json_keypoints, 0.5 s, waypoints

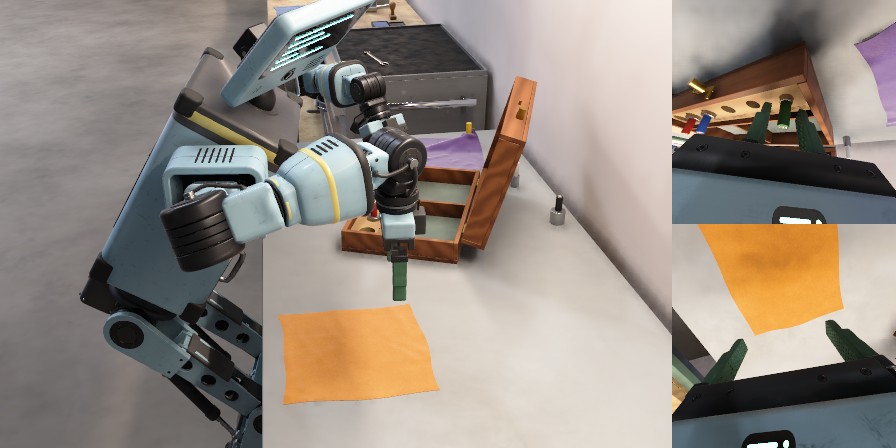R 387 -440 163, 0 0 -100, 0 100 0, 110. L 445 230 62, 32 -45 -84, 82 58 0, 35. Base. Camera 302 -1460 794, -1 88 -47, 100 -1 -4
{"right": {"points": [387.1, -440.0, 282.7, 387.1, -505.1, 162.7, 387.1, -375.1, 162.7]}, "left": {"points": [406.8, 283.7, 162.1, 467.4, 246.1, 61.8, 422.5, 214.5, 61.5]}, "base": [0.0, 0.0, 0.000]}

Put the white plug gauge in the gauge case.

{"left": {"points": [411.5, 285.4, 201.8, 472.1, 247.8, 101.4, 427.2, 216.2, 101.2]}}
